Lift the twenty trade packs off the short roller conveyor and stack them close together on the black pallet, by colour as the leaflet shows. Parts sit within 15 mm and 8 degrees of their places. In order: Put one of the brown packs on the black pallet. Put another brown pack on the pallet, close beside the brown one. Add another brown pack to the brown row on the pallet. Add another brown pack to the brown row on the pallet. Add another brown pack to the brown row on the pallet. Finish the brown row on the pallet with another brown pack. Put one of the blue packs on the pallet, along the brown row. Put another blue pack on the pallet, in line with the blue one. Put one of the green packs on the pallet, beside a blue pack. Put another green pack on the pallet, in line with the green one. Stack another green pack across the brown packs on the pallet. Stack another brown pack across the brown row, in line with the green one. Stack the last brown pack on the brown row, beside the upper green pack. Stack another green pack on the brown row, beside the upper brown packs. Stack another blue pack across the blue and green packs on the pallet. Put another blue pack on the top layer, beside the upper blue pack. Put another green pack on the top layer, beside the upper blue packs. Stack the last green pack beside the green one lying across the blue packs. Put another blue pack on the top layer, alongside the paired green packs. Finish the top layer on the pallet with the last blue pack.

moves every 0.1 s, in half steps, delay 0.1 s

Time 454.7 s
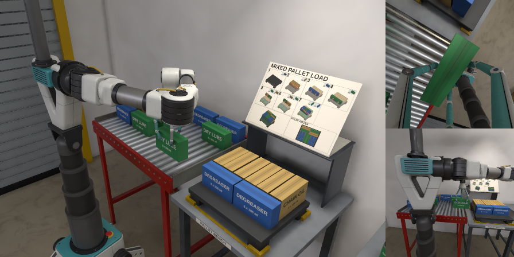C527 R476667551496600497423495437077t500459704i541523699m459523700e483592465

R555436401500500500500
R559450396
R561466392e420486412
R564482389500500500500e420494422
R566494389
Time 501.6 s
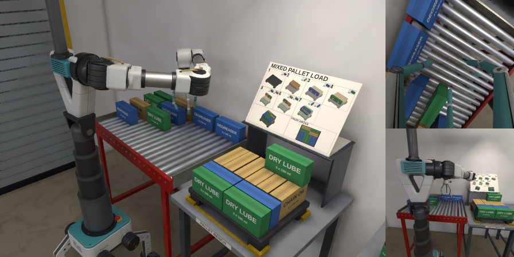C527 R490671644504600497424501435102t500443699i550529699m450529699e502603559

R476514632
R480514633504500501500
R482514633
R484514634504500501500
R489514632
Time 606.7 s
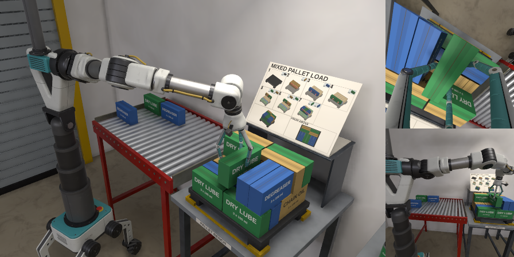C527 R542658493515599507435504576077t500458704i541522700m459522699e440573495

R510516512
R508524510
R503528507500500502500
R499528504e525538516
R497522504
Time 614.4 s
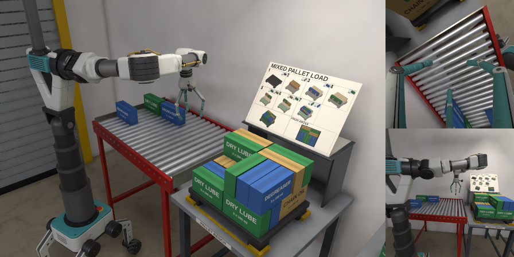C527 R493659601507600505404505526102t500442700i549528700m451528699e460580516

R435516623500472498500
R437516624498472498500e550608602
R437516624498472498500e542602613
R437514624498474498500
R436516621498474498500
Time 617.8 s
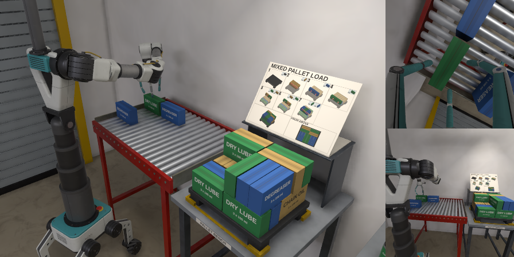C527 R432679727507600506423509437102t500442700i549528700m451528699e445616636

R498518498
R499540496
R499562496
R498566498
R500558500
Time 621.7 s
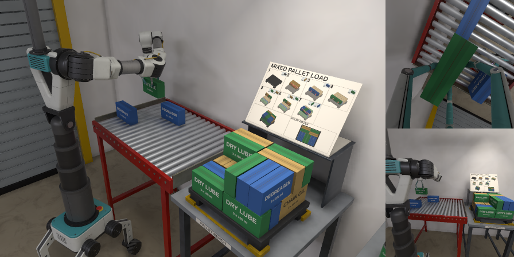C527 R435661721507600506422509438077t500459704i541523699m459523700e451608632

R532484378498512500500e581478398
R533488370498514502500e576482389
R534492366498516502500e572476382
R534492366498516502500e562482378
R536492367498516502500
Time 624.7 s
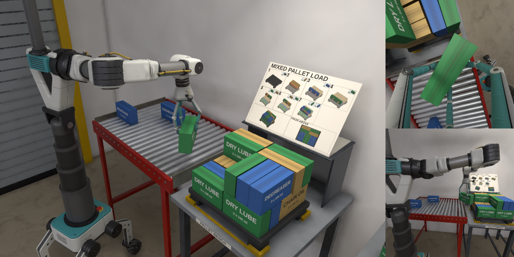C527 R495657550506600498402507519077t500459704i541523699m459523700e428570488

R562494380498532500500e484502490
R567494383498534498500e493506494
R571494386498536498500e508510502
R574494389498538498500
R579494398496542497500
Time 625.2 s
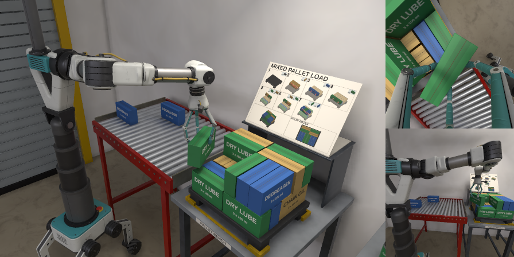C527 R510657523505600496411507544077t500459704i541523699m459523700e426571486

R583496407497544495500
R584496424497544495500
R578496439497544495500
R564496458497536495500e557528532
R548496475497528495500e547526528
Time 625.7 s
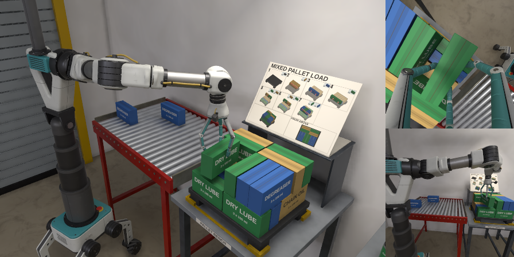C527 R528657506505600493429508570077t500459704i541523699m459523700e436573492

R527494489499516496500e533520519
R509494496498508498500e521508515
hold
hold
hold
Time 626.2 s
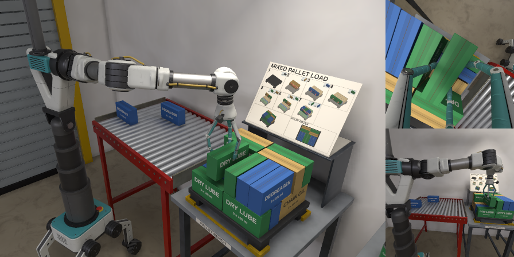C527 R532657504506600492435510575077t500459704i541523699m459523700e439574494

hold
hold
R497494504
R497492505
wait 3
R503502505
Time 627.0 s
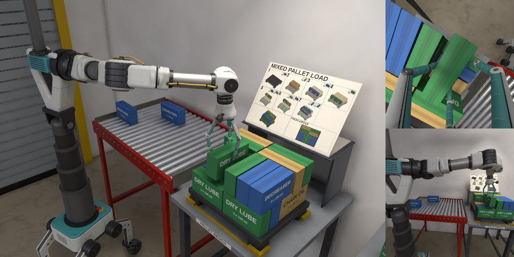C527 R532657505506600492435510575077t500459704i541523699m459523700e439574494

R511508508502500500500
R512516511
R511522508
R505528507
R501528504
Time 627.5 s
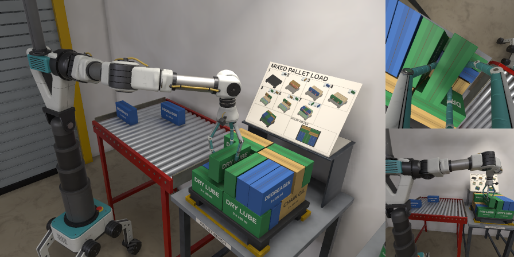C527 R535662506505600493435509575077t500459704i541523699m459523700e442576496

R498524502
R498516502
R496506501
hold
hold
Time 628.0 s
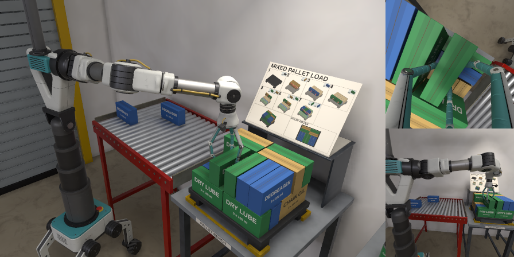C527 R535666506506600493435509575077t500459704i541523699m459523700e442577496

Rt500501500i512507500m488507500
Rt500499500i517510500m483510500
Rt500499500i517509499m483509499
R496500501t500501500i517510498m484509498
Rt500501500i511506500m490506500
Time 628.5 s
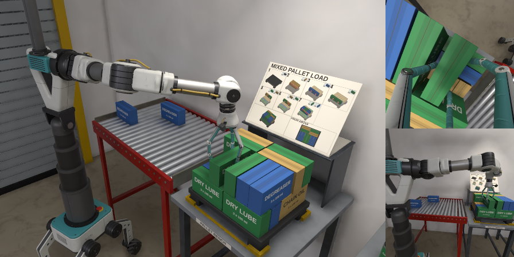C527 R535666506506600493435509575106t500458704i560533698m441533700e442577496

Ri506504501m494503501
Ri504502501m497502501
Ri505503501m496503501
Rm495503500
Ri505503500m495503500
Ri505503500m496502500
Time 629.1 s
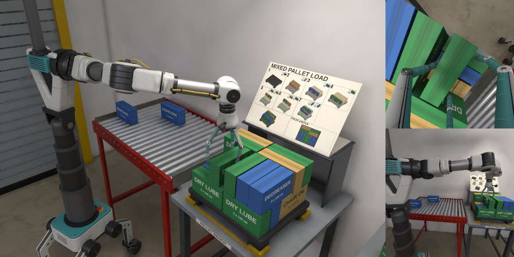C527 R535666506506600493435509575126t500458704i573541700m429541701e442577496

hold
Rm498501500
R497496504
R497490504493502492500
R495484505484502487500
R492480507474500478500
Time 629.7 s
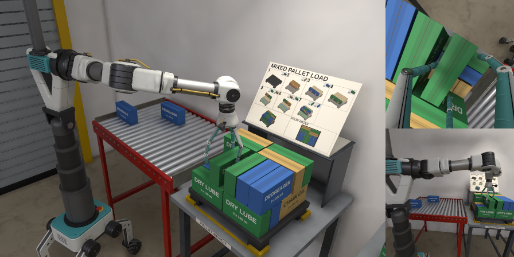C527 R535665506509599489436514575130t500458704i576543699m426542701e441575495

R491480506468500475500e483474492
R492488509467500473500e487476495
R492494509467500471500
R492500509467500471500
R492502509469500473500
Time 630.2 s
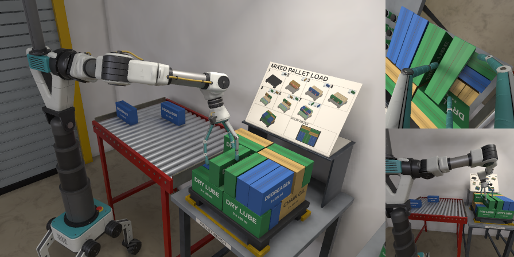C527 R535663506529590466442545568130t500458704i576543699m426542701e436568493

R495502505471500473500
R500502502474500476500m499501500
R508500489481500484500m499501499
R516498481m499501499
R520498474m499500499
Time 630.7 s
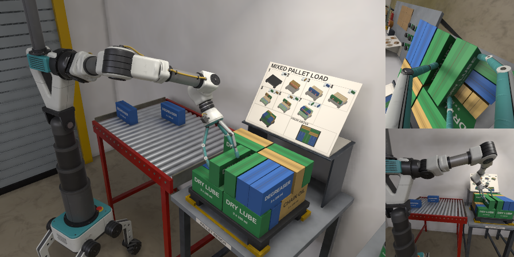C527 R537663504542577452450564559132t500458704i576544699m425544700e438565496

R520498474i499500500
R512498482i499499500m499499500
Ri498498500m500498500
R495494505i499497501m500497501
R487492514m501496501
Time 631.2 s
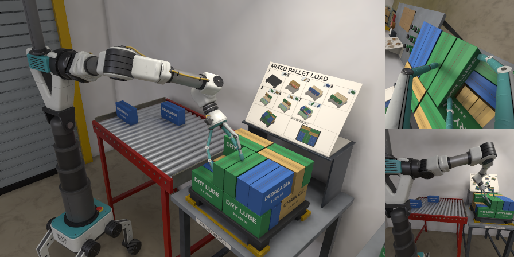C527 R540663501541577452450564559131t500458704i575544699m424544699e439566496

R487492514i500497501m502496501
Ri501500500m501500500
Ri501502500m500502500
Rm499503500
hold
R497494504t500484495i474486499m526486499
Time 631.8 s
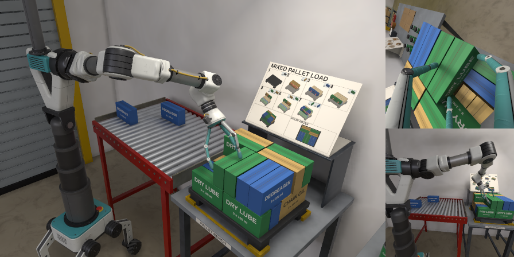C527 R538662502542577452450564559131t500458704i576543700m424543700e438565496

R494480507
R489464512i479488499e493502494
R485446515504500503500
R480436518507498508500
R480442516513496515500
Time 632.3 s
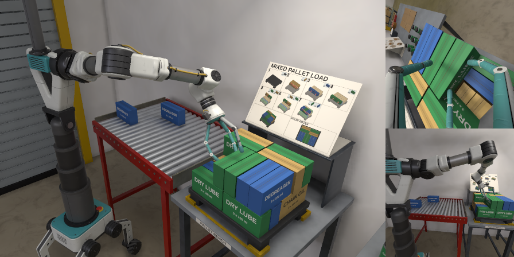C527 R537656504541578452450563559103t500442699i550529699m450529699e435564494

R482458519522494523500
R484476517527494526500
R486488519533492529500
R485494521532492531500
R484498525534490532500
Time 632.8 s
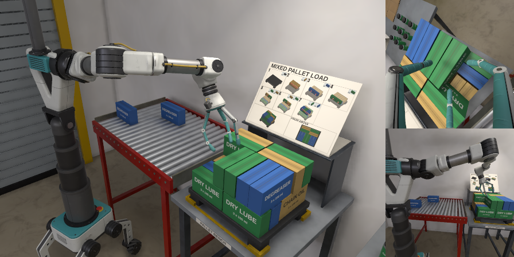C527 R532650509527591469437541566102t500442699i550529699m450529699e433565492

R484500529535490530500
R483500533533490529500e527542508
R477502542529486527500
R472504555526480524500
R465508570517472516500
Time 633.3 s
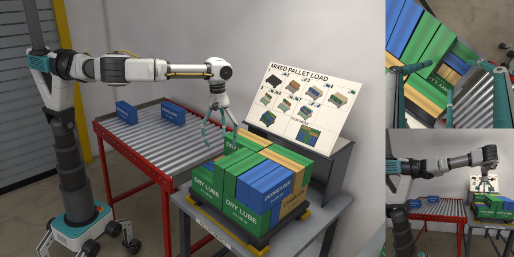C527 R527651518507600494426510566102t500442699i550529699m450529699e437571493

R460510586510464510500
R452512602505458505500
R449514614502456502500e516514510
R448518620500456500500e522516513
R447518624500458500500e529520518
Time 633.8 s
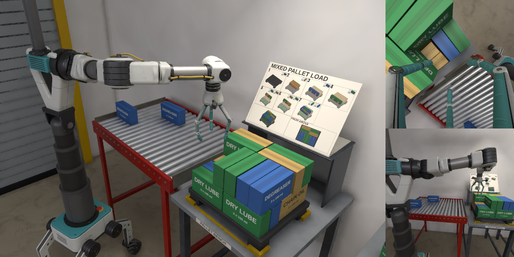C527 R518654539502600501409501542102t500442699i550529699m450529699e439573494

R447518624500460500500
R449518626500462500500
R451518627500462500500
R451518627500464500500
R451518627500466500500
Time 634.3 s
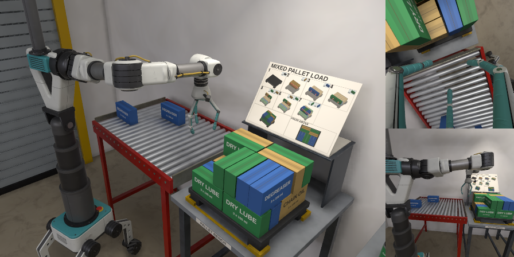C527 R507659566502600501401502513102t500442699i550529699m450529699e447577500

R451518627500468500500
R453518627500470500500
R453518627502470500500
R453518625502472500500
R453518625500472500500
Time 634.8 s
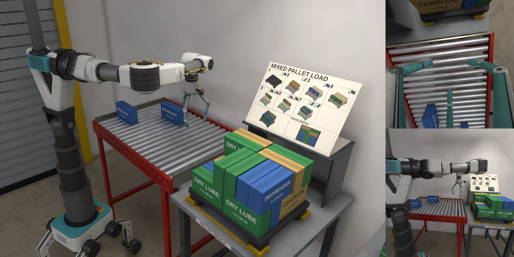C527 R497664594501600501401502489102t500442699i550529699m450529699e460585514

R453518625500474500500
R453518627500474500500
R453518627500474500500
R453518627500474498500e539546604
R453518625500476498500
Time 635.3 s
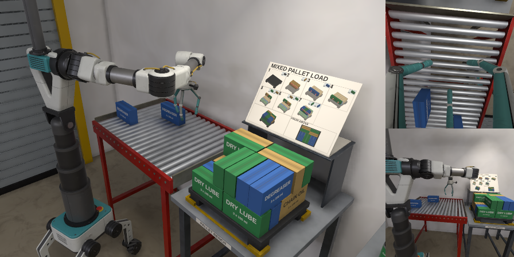C527 R488668622501600501405501469102t500442699i550529699m450529699e471597537

R455516625500476498500
R455516625500476500500
R455518627500476500500
R455518627500478498500
R455518627502478498500
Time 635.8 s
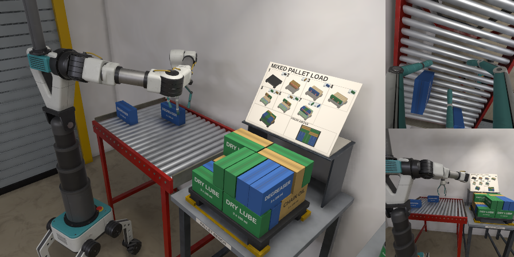C527 R479673650501600500412501452102t500442699i550529699m450529699e476606564

R455518625502478498500
R456518624502478498500
R456516622500480498500
R459516616500480498500
R465512597500484498500
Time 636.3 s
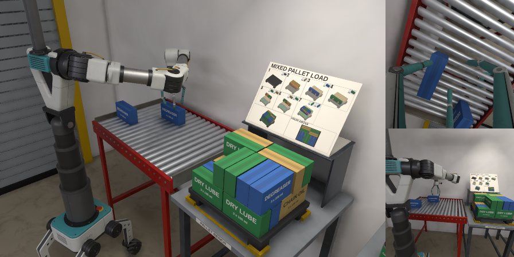C527 R469677678501600501421501439102t500442699i550529699m450529699e472611591

R472508574502488498500
R483504541
R490500518
hold
hold
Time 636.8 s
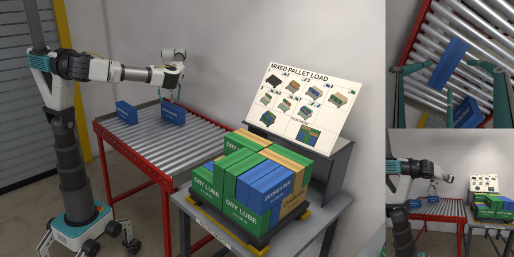C527 R465679690501600501425502434102t500442699i550529699m450529699e469611600

hold
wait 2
R498498498
hold
R496498497
hold
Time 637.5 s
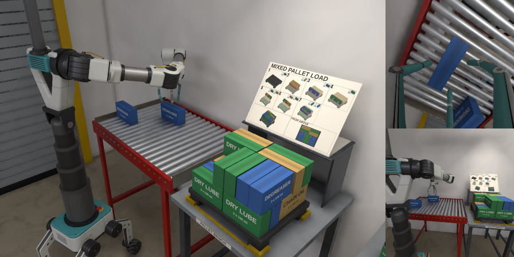C527 R466679690502600501425502434102t500442699i550529699m450529699e469611600

hold
hold
R498518498
R498538498498498500500
R498558498
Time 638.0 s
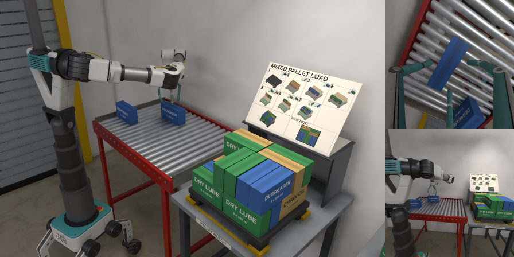C527 R465682690502600501425502433102t500442699i550529699m450529699e469613600

R498564500
R500556500
R502542500
R502522502
hold
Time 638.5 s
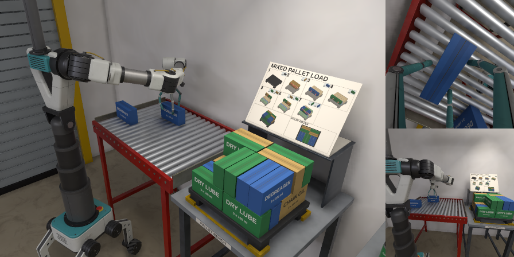C527 R466694690501600500426501433102t500442699i550529699m450529699e468617600

R498502500
hold
hold
Rt500515500i491495500m509495500
Rt500514501
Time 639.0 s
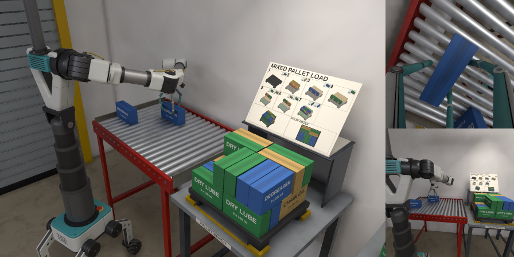C527 R466694690502600501426502433098t500445699i549528700m452528699e467617600

Rt500510502
Rt500508502
Rt500509502
Rt500511501
Rt500512500i499499500
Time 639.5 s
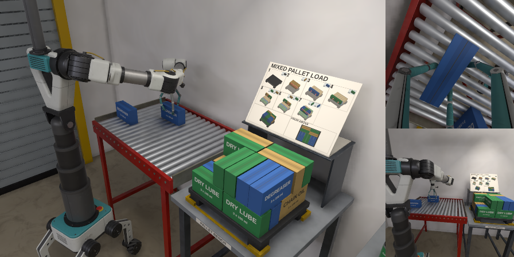C527 R466694690502600501426502433078t500459702i541525700m459525699e467617600

Rt500512500i498497500m501497501
Ri498494500m501495501
Rt500510499i497491500m502492501
Ri497488499m502490500
Ri496487499m502488500
hold
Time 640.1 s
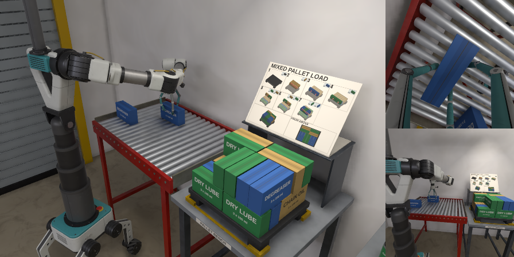C527 R466694690502600501426502433077t500460703i541524700m459524700e468617600

R498494500
R498470502
R498442502
R498412502
R496400499
R496424499
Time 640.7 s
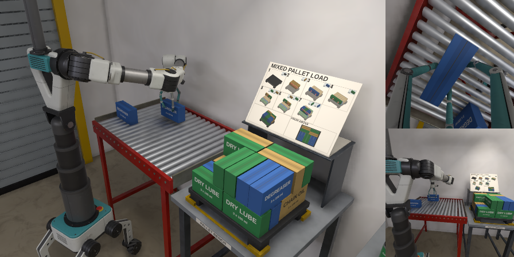C527 R466685690502600501426502433077t500459703i541523700m459522701e469613600

R496458499
hold
hold
hold
R499492477500504500500
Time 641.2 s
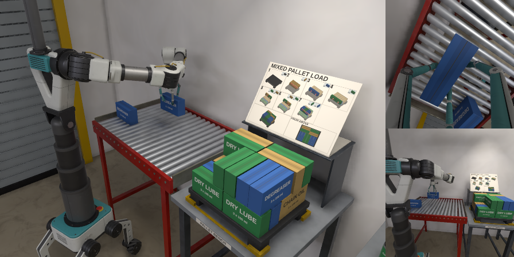C527 R466678690502600501426501433077t500459703i541523700m459522701e469611601

R502488453500508500500
R507484420500512500500
R510480394500514500500
R514478376500516500500e525486379
R513476370500518500500e521480372
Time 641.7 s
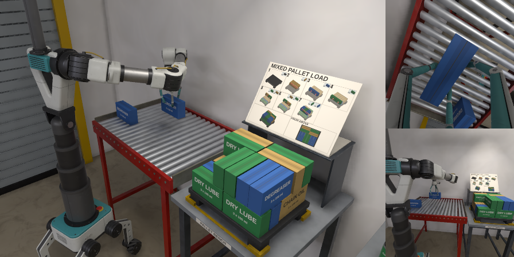C527 R468676673502600501420502440077t500459703i541523700m459522701e474610584

R513474368500520502500e514476366
R514476366500520502500e506474366
R516476366498522502500e498470365
R515476368498522500500e491462369
R517476369498522500500
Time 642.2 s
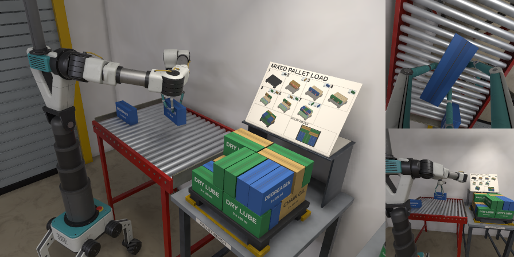C527 R473671644502600501412502453077t500459703i541523700m459522701e475603554

R517476369500522500500
R520476367500522502500
R520476367500522502500
R520476367498524502500
R521474370498524500500
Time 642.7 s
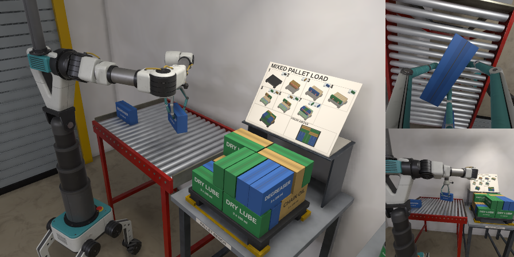C527 R478667615501600501405501469077t500459703i541523700m459522701e467592526

R523476370498526500500
R526476368500526500500
R526476368500526500500
R528474369500528500500e416446413
R529474371498530500500e418456423
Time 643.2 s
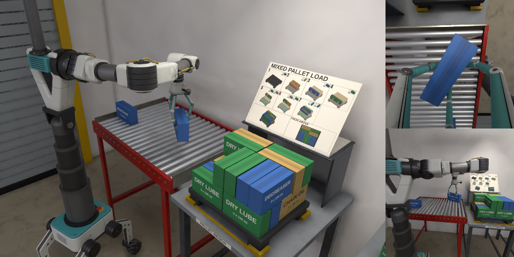C527 R484663586501600500401501488077t500459703i541523700m459522701e450578503

R531476372498530500500e422464435
R533476372498532500500
R537476371500532500500
R541478372500536498500
R545480375500538498500
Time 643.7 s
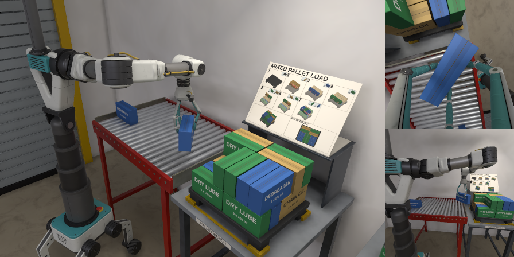C527 R492659557501600500401501513077t500459703i541522700m459522701e433570491

R546484377498540498500e460492477
R552486380498542500500e473500484
R556490389498544500500
R561494396498544498500
R564494411498546498500
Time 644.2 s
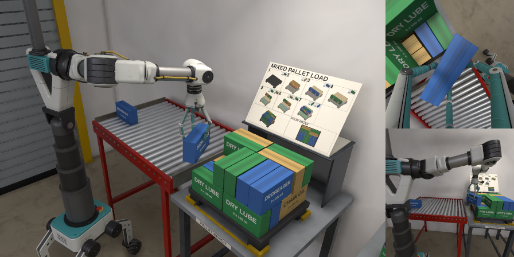C527 R504657531501600499410501544077t500459703i541523700m459522701e427568487

R565494424498546498500
R564496440498546498500e539518518
R563496454498544498500
R552496468500536498500
R539494480500528498500
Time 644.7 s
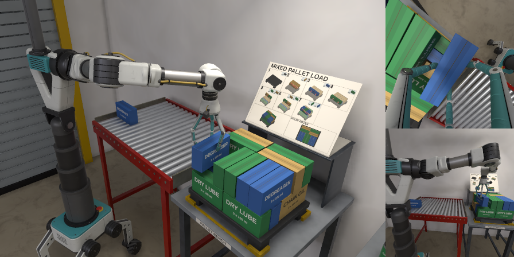C527 R519657518501600499429501571077t500459703i541522700m459522701e433570490

R522494490498516498500
hold
hold
hold
hold
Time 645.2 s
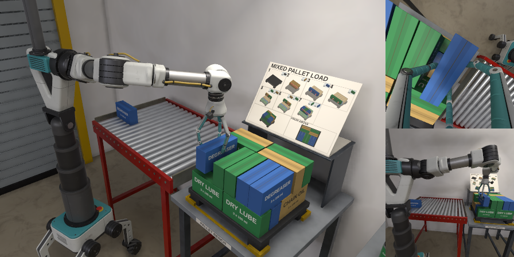C527 R522657516502600499435502576077t500459703i541522700m459522701e435571491

hold
hold
R497494505
hold
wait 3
R505500505502500500500
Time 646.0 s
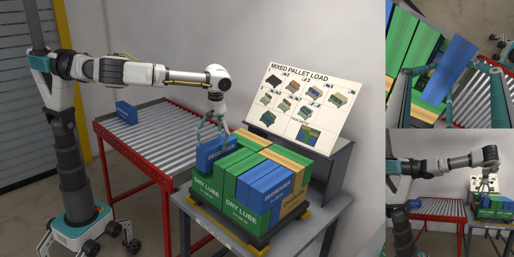C527 R522657517502600499434502575077t500459703i541522700m459522701e435571491

R511506506
R512516509
R511524508
R505528505
R502528502
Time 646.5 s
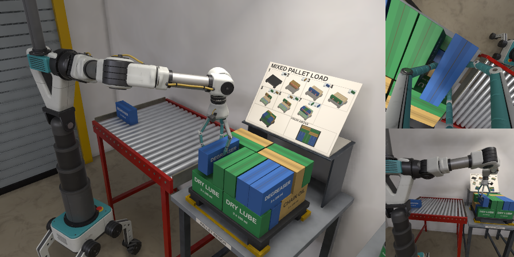C527 R525662518501600499434501575077t500459703i541522700m459522701e438573493

R498522502
R497516504
hold
hold
hold
